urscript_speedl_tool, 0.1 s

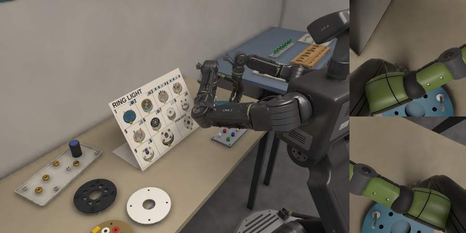R 263 719 1262, -58 73 -36, 61 68 40, 80, tips 123 11 37, 21 105 124, 1 106 126, -16 105 123, -29 103 103. L 196 719 1217, 57 73 37, 62 -68 40, 81, tips 123 -11 37, 21 -106 124, 7 -108 125, -16 -109 122, -29 -103 103. Base. Camera 1614, -1 55 83, 100 2 0

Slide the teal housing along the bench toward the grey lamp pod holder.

speedl(in_tool([-0.029, -0.003, 0.010, 0.00, 0.00, 0.00]), a=5) # right
rq_move(83) # right
set_thumb([0.000, 0.000, 0.000]) # right
set_index([0.000, 0.000, 0.000]) # right
set_middle([0.019, 0.006, 0.002]) # right
set_ring([0.028, 0.015, -0.011]) # right
set_little([0.000, 0.000, 0.000]) # right
speedl(in_tool([-0.033, -0.004, -0.007, 0.00, 0.00, 0.00]), a=5) # left
rq_move(78) # left
set_thumb([0.000, 0.000, 0.000]) # left
set_index([0.000, 0.000, 0.000]) # left
set_middle([-0.029, 0.009, -0.011]) # left
set_ring([0.016, -0.032, -0.013]) # left
set_little([0.000, 0.000, 0.000]) # left
set_base([0.000, 0.000, 0.00])
